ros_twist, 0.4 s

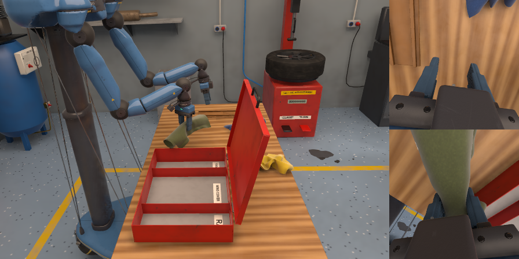R 471 -69 151, 0 0 -100, 84 -55 0, 37. L 578 258 163, 17 -1 -99, -5 -100 0, 50. Base. Camera 638 -1436 834, -8 89 -45, 100 7 -4

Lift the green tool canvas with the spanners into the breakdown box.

right_twist: {linear: {x: 0.012, y: -0.080, z: -0.001}, angular: {x: 0.00, y: -0.01, z: -0.50}}
right_gripper: {position: 0.034}
left_twist: {linear: {x: 0.000, y: 0.000, z: 0.000}, angular: {x: 0.00, y: 0.00, z: 0.00}}
left_gripper: {position: 0.050}
cmd_vel: {linear: {x: 0.000, y: 0.000}, angular: {z: 0.000}}
